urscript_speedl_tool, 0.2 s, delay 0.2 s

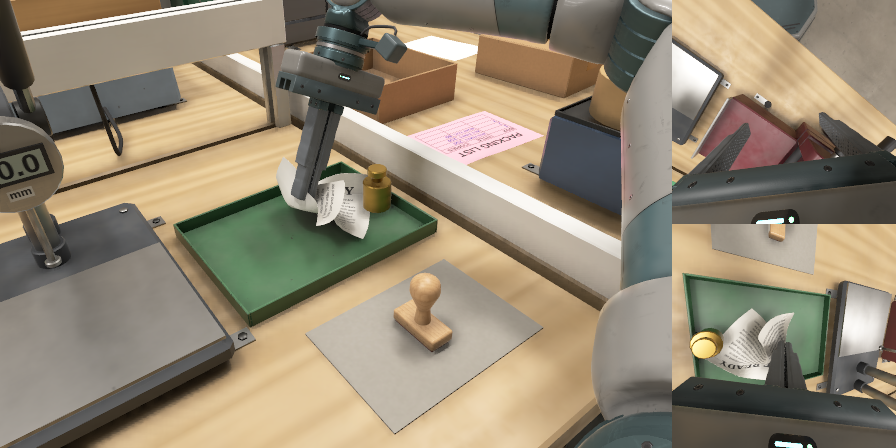R -54 341 573, -30 89 -33, -79 -43 -43, 2. L -464 164 38, 0 100 0, -17 0 -99, 128. Camera 409, -2 57 82, 100 3 0

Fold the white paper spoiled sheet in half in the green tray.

speedl(in_tool([0.012, 0.069, -0.008, 0.26, 0.02, -0.05]), a=5) # right
rq_move(245) # right
speedl(in_tool([0.000, 0.000, 0.000, 0.00, 0.00, 0.00]), a=5) # left
rq_move(0) # left
